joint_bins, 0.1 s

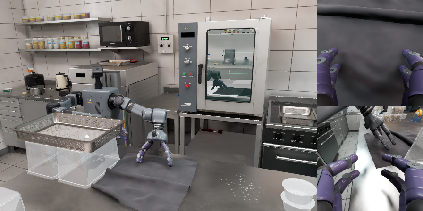R joints 89 -7 -93 83 71 -17 110, 534 515 79, 9 94 -33, 100 -10 0, 57, tips 22 -38 176, 22 38 176, -22 38 176, -22 -38 176. L joints 33 73 -5 73 70 -78 84, 656 797 28, 56 9 -83, 16 -99 0, 151, tips 22 88 176, 22 -88 176, -22 -88 176, -22 88 176. Torso joints 460. Camera 1788 1347 705, -88 -40 -27, -41 91 -3

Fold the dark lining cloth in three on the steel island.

128 128 128 128 128 128 128 98 128 128 128 128 128 128 128 128 128 128 128 128 112 126 146 134 125 125 129 255 128 128 128 128 128 128 128 128 128 128 128 128 128
